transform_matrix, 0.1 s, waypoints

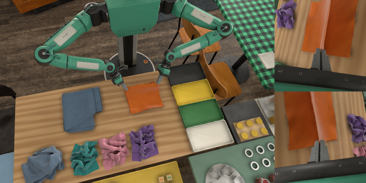R 486 -141 106, 51 41 -75, 83 0 56, 2. L 492 94 104, 50 -44 -74, -83 1 -56, 2. Base. Camera 1034 -239 1293, -39 13 -91, 25 97 3
right matrix: -0.231 0.827 0.513 0.486 0.912 0.001 0.409 -0.141 0.338 0.562 -0.755 0.106; gripper: 0.002
left matrix: -0.257 -0.827 0.501 0.492 -0.896 0.010 -0.444 0.094 0.362 -0.563 -0.743 0.104; gripper: 0.002
base: 0.000 0.000 0.000

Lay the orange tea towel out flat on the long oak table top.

right matrix: -0.235 0.822 0.519 0.477 0.911 0.000 0.412 -0.141 0.339 0.569 -0.749 0.095; gripper: 0.003
left matrix: -0.259 -0.824 0.504 0.482 -0.895 0.009 -0.445 0.094 0.363 -0.566 -0.740 0.093; gripper: 0.003
